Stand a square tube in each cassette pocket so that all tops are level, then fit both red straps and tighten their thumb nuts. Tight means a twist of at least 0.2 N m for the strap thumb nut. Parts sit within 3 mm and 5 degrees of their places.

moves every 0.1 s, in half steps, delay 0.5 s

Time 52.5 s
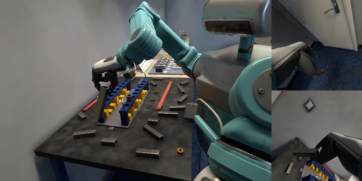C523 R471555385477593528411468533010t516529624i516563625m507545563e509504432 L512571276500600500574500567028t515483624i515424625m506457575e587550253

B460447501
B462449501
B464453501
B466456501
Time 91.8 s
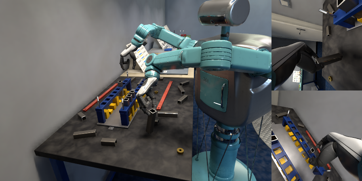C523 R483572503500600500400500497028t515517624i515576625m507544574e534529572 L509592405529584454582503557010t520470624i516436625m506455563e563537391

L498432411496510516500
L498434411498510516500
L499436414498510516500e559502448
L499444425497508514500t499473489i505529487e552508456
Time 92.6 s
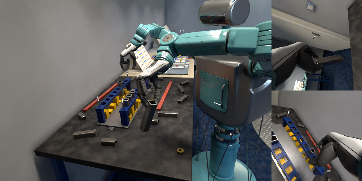C523 R483571503500600500400500497028t515517624i515576625m507544574e534529573 L508564369503586449586524544010t518470623i516436625m506455563e587525364

hold
hold
L499500502
hold
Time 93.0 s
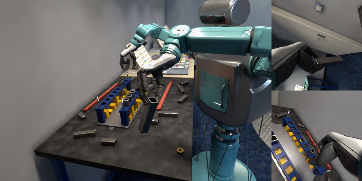C523 R483571503500600500400500497028t515517624i515576625m507544574e534529572 L507556357493585447586531540010t515470623i515436625m506455563e596526357

hold
B500500499
B499498493
B498495483
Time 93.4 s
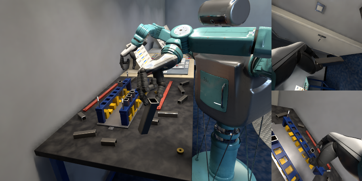C523 R483571503500600500400500497028t515517624i515576625m507544574e534529572 L507556355492585447586532539010t515470623i515436625m506455563e597527356

B495491470
B493487457
B491483447
B490481438
B489479432
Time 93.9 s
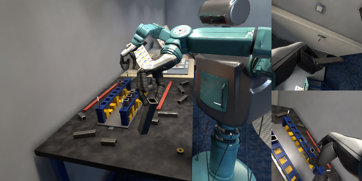C523 R483571504500600500400500498028t515517624i515576625m507544574e535529573 L506556356492585447586532539010t515470623i515436625m506455563e596527357

B488478427
B488477425
B488477425
B488478427
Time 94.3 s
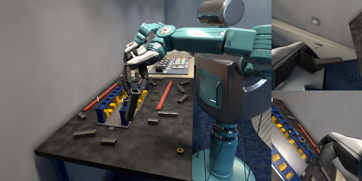C523 R488571528500600500401500510028t515517624i515576625m507544574e548529590 L493556378486585449590532528010t514470623i515436625m506455563e582527368

B488479432
B490481438
B491484446
B493487457
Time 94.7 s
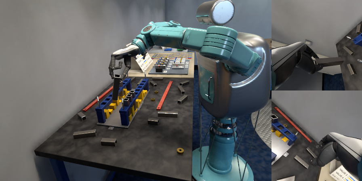C523 R504571569500600500405500532028t515517624i515576625m507544574e575529617 L476556421475585453594532508010t514470623i515436625m506455563e561527392

B495490469
B497494481
Lt504473489 B499498492
hold
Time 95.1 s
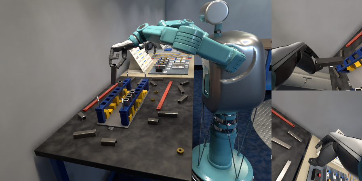C523 R527571604500600500414500551028t515517624i515576625m507544574e607529636 L469556466466584459594532488010t514470623i515436625m506455563e546527419

hold
hold
hold
L501514502
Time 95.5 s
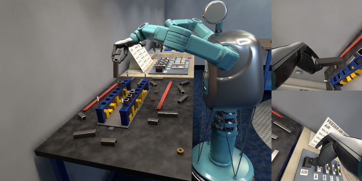C523 R541571619500600500419500559028t515517624i515576625m507544574e624529642 L469556487462584463592532478010t514470623i515436625m506455563e540527433

L499534504
L498554507
L500562506
L499556504
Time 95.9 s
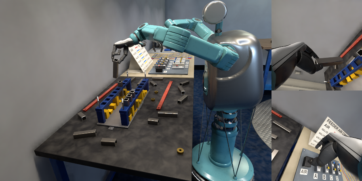C523 R541571619500600500420500559028t515517624i515576625m507544574e624529642 L469556487462585463592532478010t515470623i515436625m506455563e540527433

L501546502500502500500
L501534502
L501526502
L501514502
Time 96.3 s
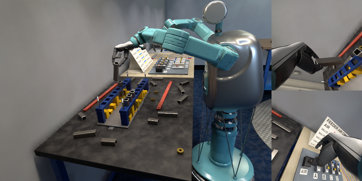C523 R541571619500600500420500559028t515517624i515576625m507544574e624529642 L469562488462585463592532478010t515470623i515436625m506455563e539529433

hold
L500500500
hold
hold
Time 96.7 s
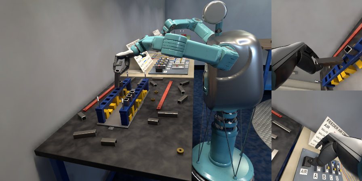C523 R541571619500600500420500559028t515517624i515576625m507544574e624529642 L469573489461584463592532477010t515470623i515436625m506455563e537534433

hold
hold
hold
hold
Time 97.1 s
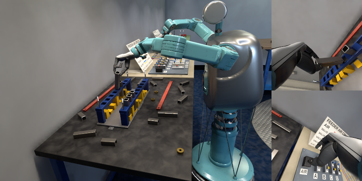C523 R541571619500600500420500560028t515517624i515576625m507544574e624529642 L469575489461585463592532477010t515470623i515436625m506455563e537534433

L502496499
hold
L500498500
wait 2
L502502499505500503500
L502504499510502505500
L502506499514502506500
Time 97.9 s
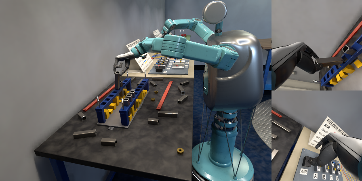C523 R541571619500600500420500560028t515517624i515576625m507544574e624529642 L469574489461585463592532477010t515470623i515436625m506455563e537534433

L502506499512502505500
L502510499507502504500
L501512502
L501508498502500499500
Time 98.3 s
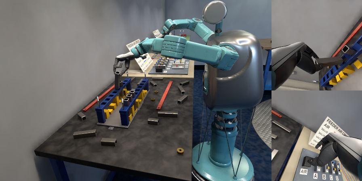C523 R541571619500600500420500560028t515517624i515576625m507544574e624529642 L469575489460585465591534478010t515470623i515436625m506455563e537535432

L503500495
L507498489
L507498489498500499500
L499496502486500494500
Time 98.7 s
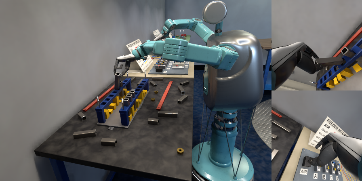C523 R541571619500600500420500559028t515517624i515576625m507544574e624529642 L469577489457586472590538479010t515470623i515436625m506455563e538537429

L490494522474500485500
L486496536467500481500
L484498536465500481500
L481502535465500481500
